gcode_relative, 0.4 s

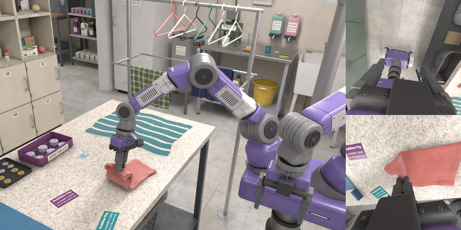R 310 -609 82, 20 -4 -98, -97 16 -21, 8. L 428 -38 231, 0 0 -100, 0 -100 0, 94. Camera 1076 -40 756, -82 -39 -43, -45 89 5

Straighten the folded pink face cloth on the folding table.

T1 G91 G1 X-67.2 Y10.4 Z-7.7 A-1.4 B-10.4 C0.1 S5.4
